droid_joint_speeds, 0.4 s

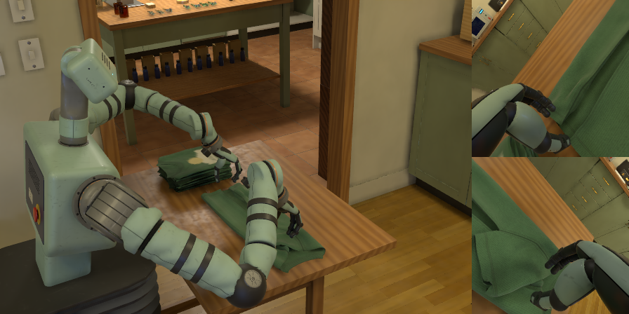R joints 49 44 -26 113 88 -127 94, 511 -191 63, -23 1 -97, 97 -1 -23, 39, tips 12 13 104, 18 65 105, 3 66 105. L joints 83 63 -76 111 82 -78 87, 529 158 55, -16 2 -99, -97 16 16, 40, tips 13 -13 104, 18 -65 105, 3 -66 105. Torso joints 188. Base. Camera -127 -1206 903, 40 79 -45, 88 -47 -5

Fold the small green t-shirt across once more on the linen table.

[0.18, -0.24, -0.05, -0.16, -0.13, 0.19, -0.53, 0.51, 0.000, 0.000, 0.000, 0.000, 0.000, 0.000, 0.000, 0.000, 0.000, -0.10, 0.14, 0.09, 0.17, -0.05, 0.27, -0.53, 0.51, 0.000, 0.000, 0.000, 0.000, 0.000, 0.000, 0.000, 0.000, 0.000, 0.000, 0.000, 0.000, 0.000]
